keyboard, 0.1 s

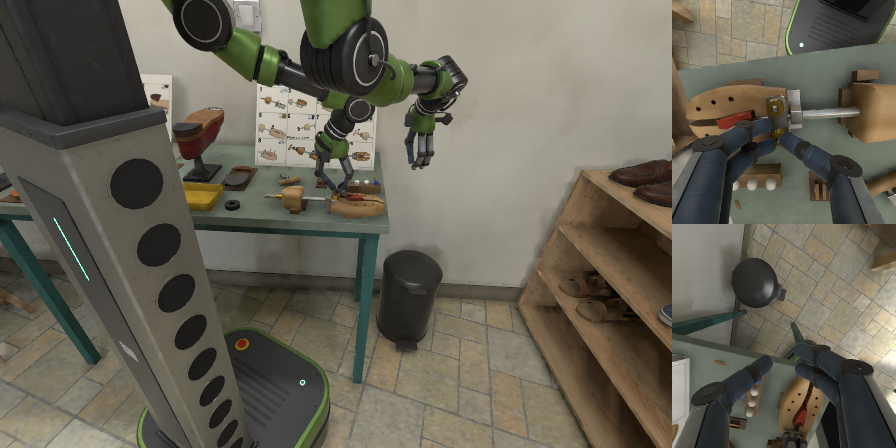R 230 348 840, 1 100 0, 28 -1 -96, 23, tips 0 -21 146, 12 19 146, -12 19 146. L 3 404 788, 7 100 -2, -96 7 26, 6, tips 0 4 141, 12 -22 147, -12 -15 145. Base. Camera 1265, 1 56 83, 100 -2 0

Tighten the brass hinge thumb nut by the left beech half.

R> x1 L> d1 r1 z7 thumb 0 1 0 index 0 -2 0 middle 0 -2 0
